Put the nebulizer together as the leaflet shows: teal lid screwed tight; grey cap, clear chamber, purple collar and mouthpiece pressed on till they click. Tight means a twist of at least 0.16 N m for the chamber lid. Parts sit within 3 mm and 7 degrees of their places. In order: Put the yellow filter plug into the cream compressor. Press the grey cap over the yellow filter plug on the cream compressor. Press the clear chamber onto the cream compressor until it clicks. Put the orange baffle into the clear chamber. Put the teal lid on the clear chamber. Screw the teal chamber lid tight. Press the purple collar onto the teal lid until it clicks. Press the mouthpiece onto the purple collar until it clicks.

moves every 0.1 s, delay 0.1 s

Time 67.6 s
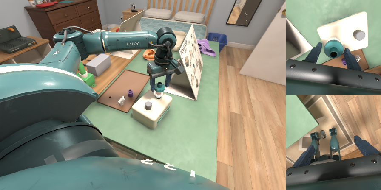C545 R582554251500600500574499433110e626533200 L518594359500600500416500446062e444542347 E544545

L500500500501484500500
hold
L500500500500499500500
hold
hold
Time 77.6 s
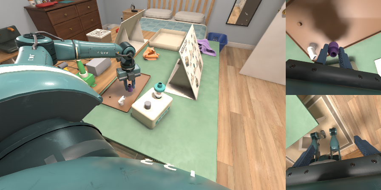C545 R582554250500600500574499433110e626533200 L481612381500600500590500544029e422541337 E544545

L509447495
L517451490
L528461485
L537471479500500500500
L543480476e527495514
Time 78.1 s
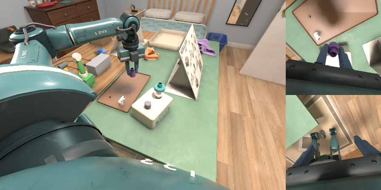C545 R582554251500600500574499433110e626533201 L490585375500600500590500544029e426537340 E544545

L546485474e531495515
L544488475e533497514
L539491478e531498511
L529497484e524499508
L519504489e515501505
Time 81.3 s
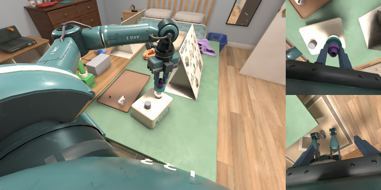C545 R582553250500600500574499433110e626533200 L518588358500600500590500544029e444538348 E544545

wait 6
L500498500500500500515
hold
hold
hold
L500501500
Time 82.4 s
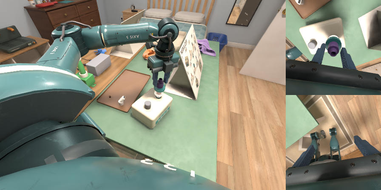C545 R582553251500600500574499433110e626533200 L519587358500600500590500544044e444538348 E544545

hold
L500496500
L500489500
L497479501500499500519
L492470501501498500500
L484476502500494500500
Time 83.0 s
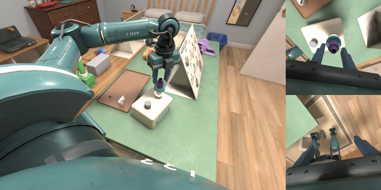C545 R582554250500600500574500433110e626533200 L518581359500600500589500545049e443536347 E544545

L475494504500487500500
L469509504500482500500
L468514504500481500500
L469515504500481500500
L469515505500482500500
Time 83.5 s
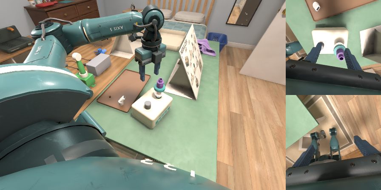C545 R582553250500600500574500433110e626533200 L505580360500600500576499565063e432536343 E544545

L468515505500481501500
L469515504500481501500
L469515504500482500500
L469515504500482500500
L470516504500481500500
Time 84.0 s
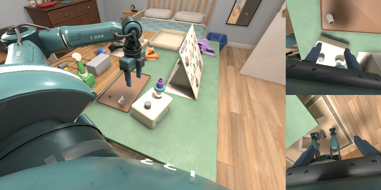C545 R582553250500600500574500433110e626533200 L488588362500600500549500587063e418537335 E544545

L471518504500481500500
L474522504500481500500
L478526503500481500500
L484530502500482500500
L489532501500482500500
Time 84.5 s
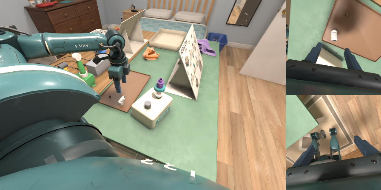C545 R582553250500600500574500433110e626533200 L472601364500600500511500599063e408535326 E544545

L494530500500483500500
L497524501500487500500
L500515500500492500500
hold
L500501500
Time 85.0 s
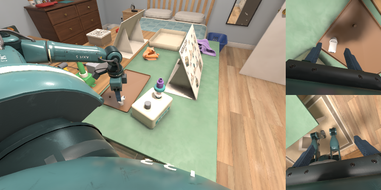C545 R582553250500600500574499433110e626533200 L470613364500600500488500599063e409536327 E544545

hold
hold
L499505500500501500476
L499511500500502500500
L500516501
L500517501
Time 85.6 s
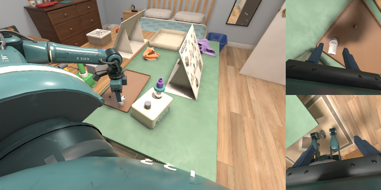C545 R582553251500600500574500433110e626533201 L470616364500600500490500599045e409537328 E544545

L500518500
L500518499
L499516500
L500512500501500500496
L500507500
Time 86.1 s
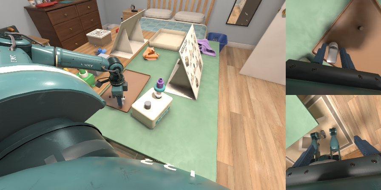C545 R582553251500600500574500433110e626533200 L470625364500600500490500599039e411538329 E544545

L500504500
hold
hold
L500499500500500500465
hold
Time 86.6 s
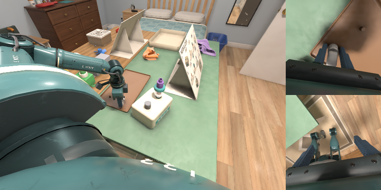C545 R582553251500600500574499433110e626533200 L470627364500600501490499599031e412539330 E544545

hold
L500500500
hold
hold
L500493500
L500483500499501500500
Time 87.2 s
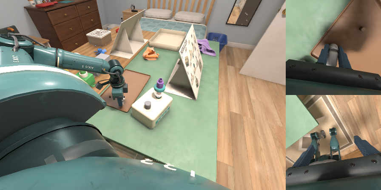C545 R582553250500600500574499433110e626533200 L469627364500600500490500599026e412539330 E544545

L500469500499504500500
L501457500500508500500
L500450500500511500500
L501447500500513500500
L505447500499514500500
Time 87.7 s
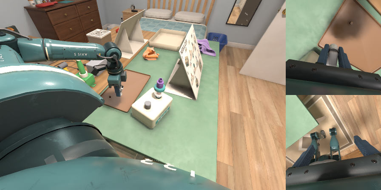C545 R582553251500600500574499433110e626533201 L470603364500600501505499600026e407535325 E544545

L511449499499514501500
L523454498500515501500
L534460497500515500500
L543471496500514500500
L549480495500514500500
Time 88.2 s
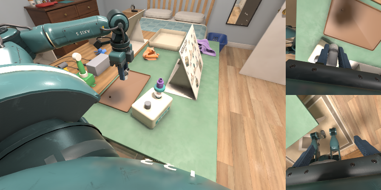C545 R582553251501600500574499433110e626533201 L484580363500600500532500595026e416536333 E544545

L552485494500514500500
L552487494500514500500
L549489495500513500500
L544491495500512500500
L533498496500509499500
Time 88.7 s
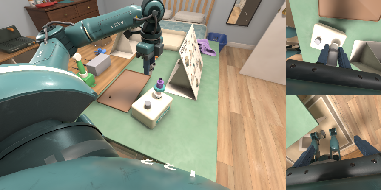C545 R582553250501600500574499433110e626533200 L510573361499600500555500584026e440539346 E544545

L520505498500507499500
L509508499500504500500
L504507500500502500500e498484501
hold
hold
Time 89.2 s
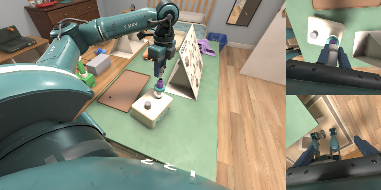C545 R582554251500600500574500433110e626533200 L516576360500600500561500580026e444537348 E544545

L499501499
hold
hold
L502501499500501500500
L503503498
L504503497
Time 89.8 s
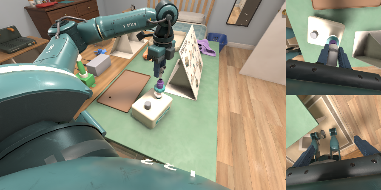C545 R582554250500600500574499433110e626533200 L517576360500600500561500579026e444536348 E544545

L504503496500501500500
L503503497
L502504498
L501505499
L500506500
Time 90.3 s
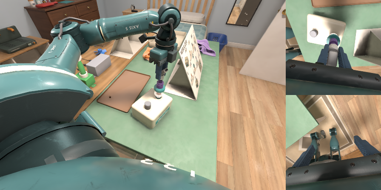C545 R582554251500600500574499433110e626533200 L518578358500600500562500579026e445537348 E544545

L500506500
L500505500
L500505500
L500506500
L500507500
